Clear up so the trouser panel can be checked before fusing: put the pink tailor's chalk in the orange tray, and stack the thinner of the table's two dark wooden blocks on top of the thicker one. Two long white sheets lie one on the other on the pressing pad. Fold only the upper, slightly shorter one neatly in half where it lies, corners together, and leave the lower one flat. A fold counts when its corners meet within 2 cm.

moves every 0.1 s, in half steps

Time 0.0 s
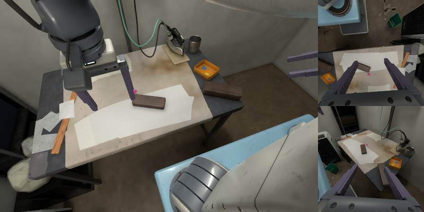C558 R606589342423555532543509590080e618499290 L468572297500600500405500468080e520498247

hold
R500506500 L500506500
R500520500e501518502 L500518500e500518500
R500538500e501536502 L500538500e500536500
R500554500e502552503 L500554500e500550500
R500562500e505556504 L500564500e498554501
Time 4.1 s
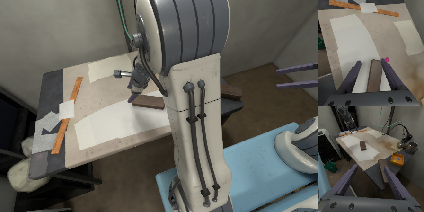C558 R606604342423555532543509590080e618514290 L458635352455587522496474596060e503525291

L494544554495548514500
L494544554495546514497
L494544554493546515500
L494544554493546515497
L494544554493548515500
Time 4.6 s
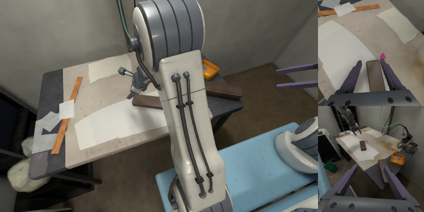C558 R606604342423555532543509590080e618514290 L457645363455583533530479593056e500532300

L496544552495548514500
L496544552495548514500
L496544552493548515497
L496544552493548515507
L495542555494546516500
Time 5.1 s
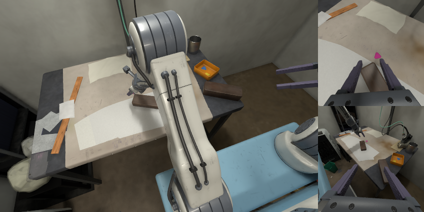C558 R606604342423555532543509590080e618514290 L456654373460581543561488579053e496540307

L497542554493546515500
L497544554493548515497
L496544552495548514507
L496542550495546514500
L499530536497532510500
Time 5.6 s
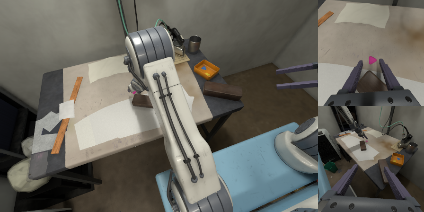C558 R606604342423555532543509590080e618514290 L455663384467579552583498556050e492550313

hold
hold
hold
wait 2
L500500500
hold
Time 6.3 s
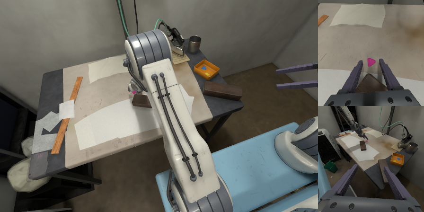C558 R606604342423555532543509590080e618514290 L455664386469579553586500551050e491552315

hold
L492528516500500500503
L484554529500498500500
L483564527500498500495
L488554518
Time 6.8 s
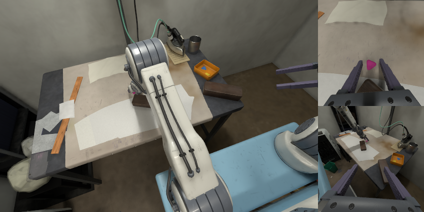C558 R606604342423555532543509590080e618514290 L453672389468579553585500552048e489559318

L496532508
hold
hold
hold
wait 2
L501502502
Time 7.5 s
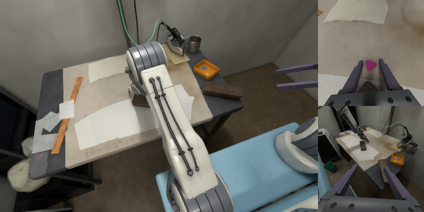C558 R606604342423555532543509590080e618514290 L453674390468579553585500552048e489562319

L501498502499500498479
hold
R500500500
L500498500500500500494
L500498500
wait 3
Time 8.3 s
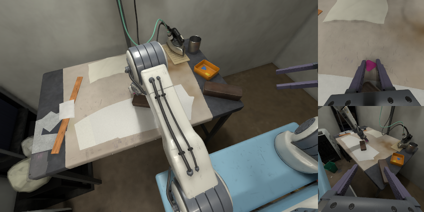C558 R606604342423555532543509590080e618514290 L453674390468579552585500552030e489562319

L522460506
L546424516
L576406527500504500500
L599418532500506500500
L617446539500510500500
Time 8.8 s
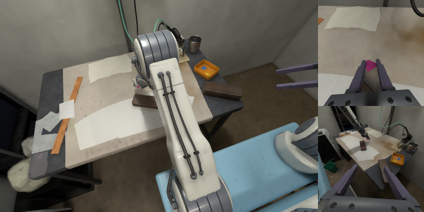C558 R606604342423555532543509590080e618514290 L463661393469579553586500551030e496553317

L629472542500512500500
L634490546500514500500
L637500547500516500500
L640502547500516500500
L640504547499516498500
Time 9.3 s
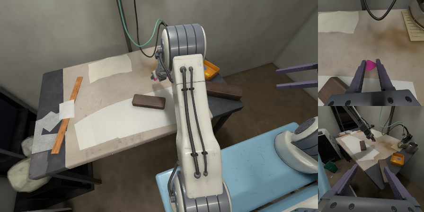C558 R606604342423555532543509590080e618514290 L490658402473579556590500543030e511552319

L638502548499516498500
L638502548500516500500
L640504547502516499500
L641502549502516499500
L640504547502516499500
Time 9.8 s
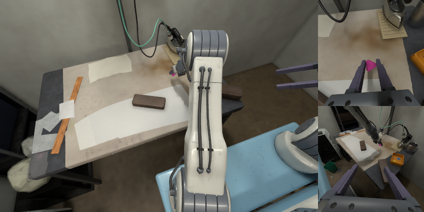C558 R606604342423555532543509590080e618514290 L518659412480579558594500533030e525557322

L640502547500516500500
L640502547500516500500
L640502547500516500500
L642504546499516498500
L640504547500516500500
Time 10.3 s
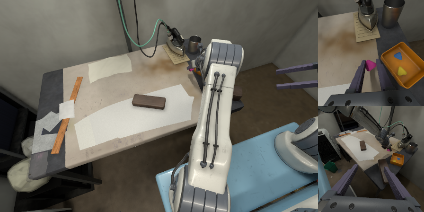C558 R606604342423555532543509590080e618514290 L546659421486579560597500522030e539568324

L637504547502516499500
L630502544502516499500
L598502530502512499500
L559500517
hold
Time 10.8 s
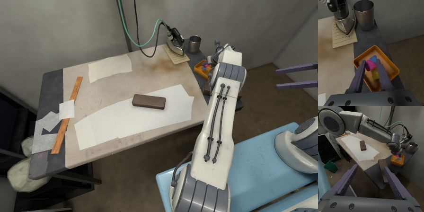C558 R606604342423555532543509590080e618514290 L569660429492579561599500514030e548586325

hold
hold
hold
L498536501
L498570501
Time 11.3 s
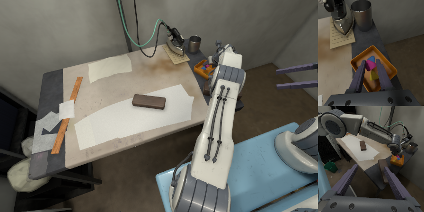C558 R606604342423555532543509590080e618514290 L570662429492579561599500513030e549587325

L497582500
L500564500500500500515
L500536500500500500506
hold
L500508500
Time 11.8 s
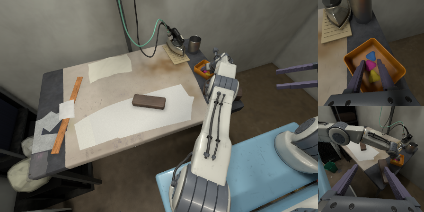C558 R606604342423555532543509590080e618514290 L570673429492579561599500513036e549598326

hold
hold
hold
L500458500
L495418496
L468400486500490500500
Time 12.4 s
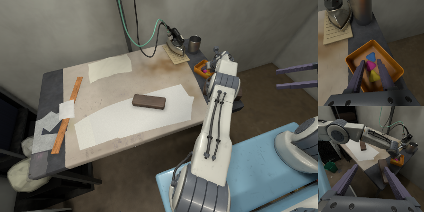C558 R606604342423555532543509590080e618514290 L570668429492579561599500513036e549593326

L433420469500478500503
L401450455500468500500
L383470444500460500500
L372482439498458501495
R495504504 L370488436498456501500
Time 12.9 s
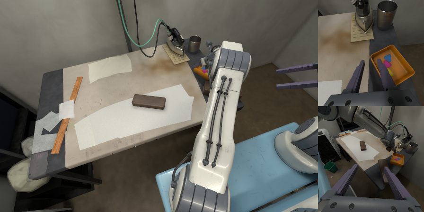C558 R606604342423555532543509590080e618514290 L552657421480579558594500533034e544570324

R471520528499496496500 L367490436498456501500
R442540557499492491500 L367492436500454500500
R419552576498488487500 L367492436500454500500
R406558582498488487500 L369492434500454500500
R398558581499490486500 L369490434498456501503
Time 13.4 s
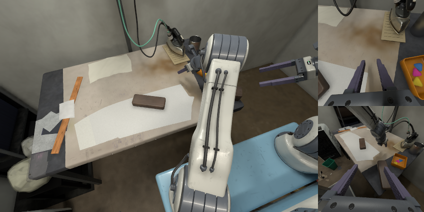C558 R595611352424560526538508592080e618516298 L525655408463579549579499561034e535558321

R393558577501490487500 L369492434498456501500
R387556572501492487500 L369492434498456501500
R383554567500492490500 L369494434500454500495
R378554561500492490500 L370496433500454500500
R375552553500492490500 L370498433500454500500
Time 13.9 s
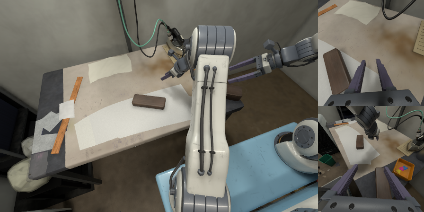C558 R572623367428566521532505595080e611520313 L498653395450579535557499582032e525552320

R372552545501494492500 L372500435498456501500
R370552539501494492500 L370502433498456501500
R369552533501494492500 L372506432498456501500
R367552527501494492500 L372508432500456500500
R365552521500494493500 L373510434500456500503
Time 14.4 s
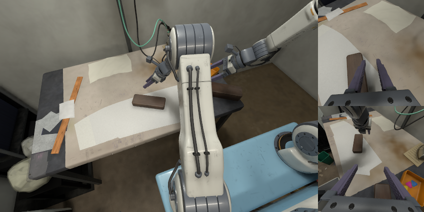C558 R546634375431571517528503596080e597527325 L472654382441579518529500596032e513551319

R365552514501494494500 L373514434500456500500
R364552507501494494500 L375516432500456500497
R364552502501494494500 L375518432498456501500
R363552495500494493500 L376518434498456501500
R363552488501494492500 L378520433498456501500
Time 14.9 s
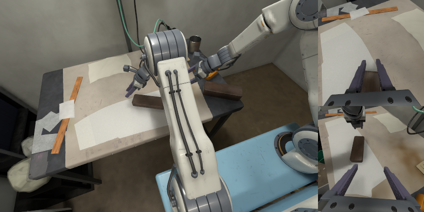C558 R519644377434574514523502597080e579536331 L446657369439579499498500600030e499555319

R364552480503494493500 L378520433501456502500
R367552473501494494500 L378522433501456502500
R369552466501494494500 L379522435500456500503
R371552462501494494500 L379522435500456500500
R372554456501494494500 L379522435500456500495
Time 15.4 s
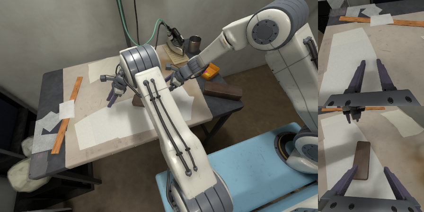C558 R492655372437577511519501598080e561548331 L421662356442579480468500595033e483564318

R381552455501494494500 L386522437500460500500
R414536466 L417516454500470500500
R452518481
hold
hold
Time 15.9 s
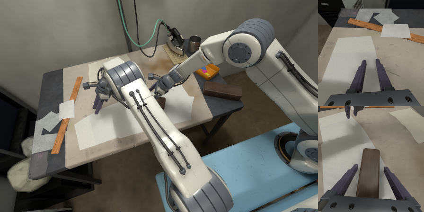C558 R476662366439579510516500599080e551556328 L406665347447579470450500587028e473574316

hold
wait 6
L501498502
hold
hold
R503520498500502500500
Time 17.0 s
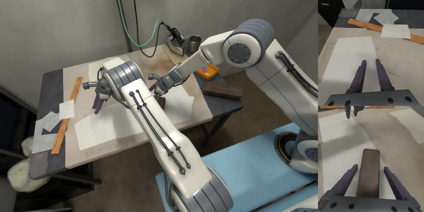C558 R476662366439579510516500599080e551556328 L406665347447579470450500587028e473574316

R505542496
R505560496
R502560499
R500542500
hold
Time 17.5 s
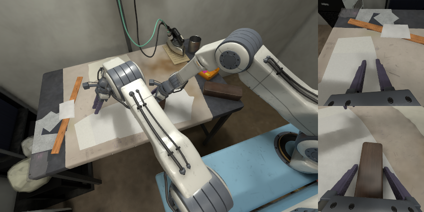C558 R476672365439579510517500599080e548563330 L405665347447579470450500587028e473574316

R500508500
hold
hold
hold
R500500500500500500478
hold
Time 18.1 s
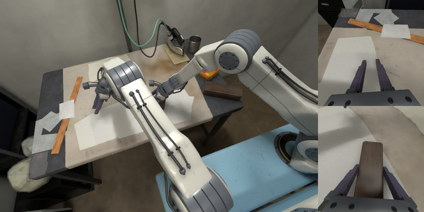C558 R476673365439579510517500599069e548563330 L405665347447579470450500587028e473574316

hold
hold
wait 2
R500456500
R504414502
R522390504
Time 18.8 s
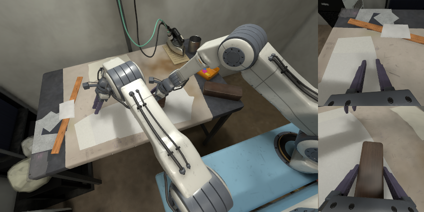C558 R477665366439579510517500599070e549560329 L405665347447579469450500587028e473574316

R550398508500502500500
R585434512
R611464516500502500500
R629488518500504500500
R636496520
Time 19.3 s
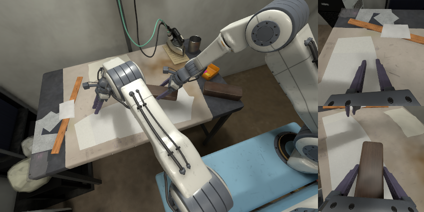C558 R496655368439579512519500598070e561545328 L405665347447579469450500587028e473574316

R640500520
R640502520500502500500
R638502521500504500500 L500500500
R637502519
R637500519500504500500
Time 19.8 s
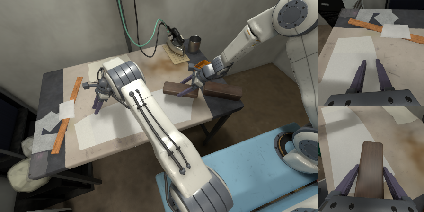C558 R524655373440579513521500598070e576540334 L405665347447579469450500587028e473574316

R639500518
R640500520500504500500
R640500520
R637502519499504498500
R638502521
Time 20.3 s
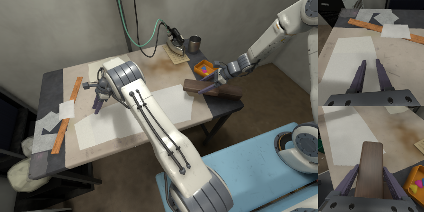C558 R552655377440579514523500597070e594538338 L405665347447579469450500587028e473574316

R637502519500504500500
R640500520500504500500
R640500520
R632500518
R595502513
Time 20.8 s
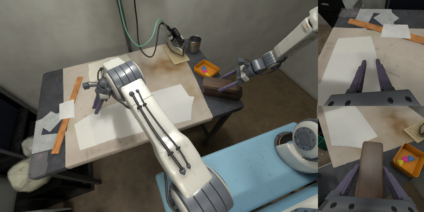C558 R580656381440579515525500597070e612539340 L405665347447579469450500587028e473574316

R554500506500502500500
hold
hold
hold
hold
R500510500
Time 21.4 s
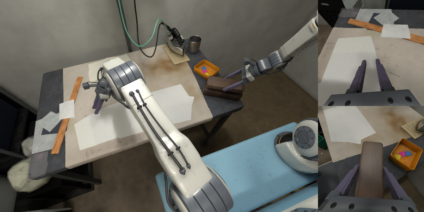C558 R584656381440579516526500597070e616540340 L405665347447579469450500587028e473574316

R500522500
R500526500
R500524500500500500514
R500514500
hold
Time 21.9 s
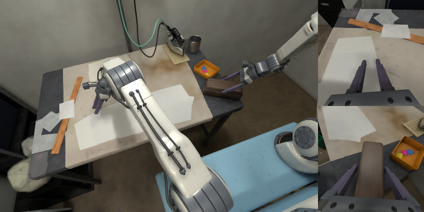C558 R584660381440579516525500597080e617543342 L405665347447579470450500587028e473574316

R500504500
hold
hold
hold
R497458500
R491422501
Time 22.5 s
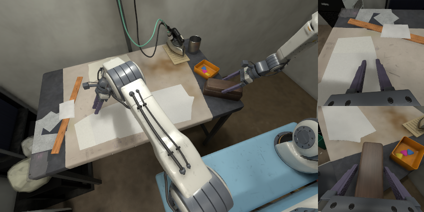C558 R584658381440579516526500597080e617542342 L405665347447579469450500587028e473574316

R459414505502490499500
R423432509500480500468
R393454513500474500500
R379466513500470500470
R375478514500470500500
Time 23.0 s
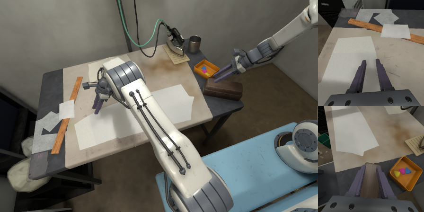C558 R567646383439579507511500599032e607535336 L405665347447579470450500587028e473574316

R372492514500468500496
R373508515500470500500
R373522515500470500500
R377538515500472500500
R382550514501472502500
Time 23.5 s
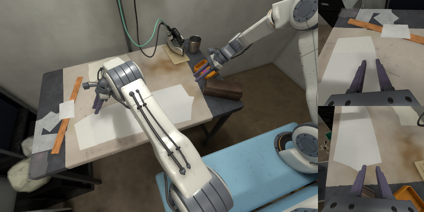C558 R541649387439579494490500600028e592543342 L405665347447579470450500587028e473574316

R389562514501472502500
R391568512501474502500
R393572513500474500500
R399568511500476500500
R427550508
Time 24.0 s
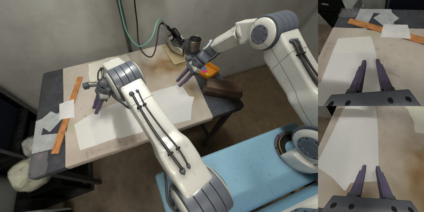C558 R519663390442579482472501596028e578561350 L405665347447579470450500587028e473574316

R461528504501492502500
hold
hold
hold
hold
R500524500 L500524497
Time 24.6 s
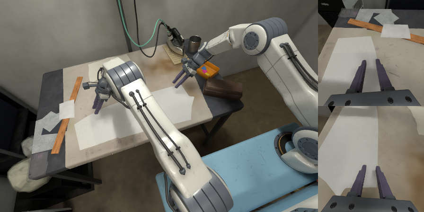C558 R516665390441579482470500595028e575567351 L405665347447579470450500587028e473574316

R498548501 L500548497
R498558501 L500558497
R498548501 L499550498
R500530500500500500500 L499530498
hold
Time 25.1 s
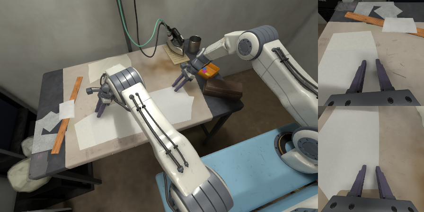C558 R516674390441579481470500595028e574573353 L405673347447579469450500587028e472580317

R502508499500500500497
R502508499500500500490
R502508499499500498497
R502508499499500498490
R502508499500500497490 L500506500500500500500
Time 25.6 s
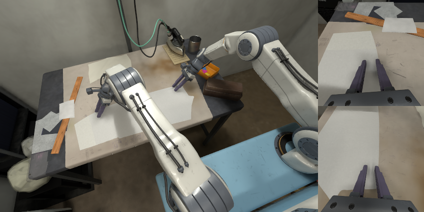C558 R516674390441578481470500595019e574574353 L405673347447579469450500587028e472580317

R502508499502500499506
hold
hold
hold
hold
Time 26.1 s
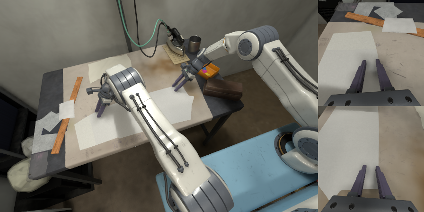C558 R516674390441578482470499595028e574573353 L405673347447579469450500587028e472581317

R500508497499498498490 L500508500500500500490
R500508497499498498490 L500508500500500500490
hold
hold
R502508499500500497493 L502508499499500498492
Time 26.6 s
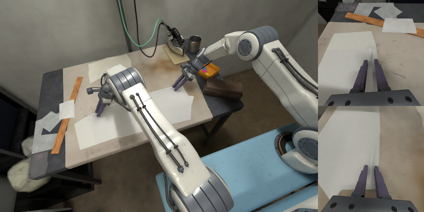C558 R516674390441578481469500595012e574574353 L405673347446578469450500586012e473581317

hold
R502508499500500497496 L502508499500500497496
hold
R502508499500500500497 L500508497502500499497
hold
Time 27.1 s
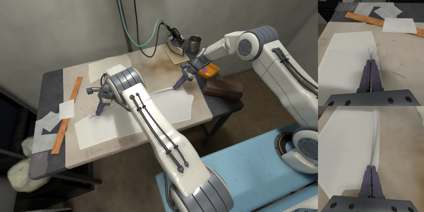C558 R516674390441578481469500595002e574574353 L405673347447579469450500586002e472581317

R500508500499500498505 L499506498500500500505
hold
R500508500500500497500
hold
L502508499
hold
R502508499
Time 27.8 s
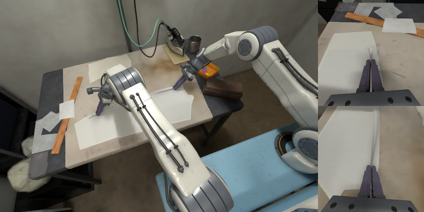C558 R516674390441579481469500595003e574574353 L405673347446578469450499586003e473581317

hold
hold
R502476489500506500500 L503478490499502498500
R502446479500512500500 L507452483499506498500
R503418466500516500500 L510428473
R504412458502518499500 L515422467502508499500
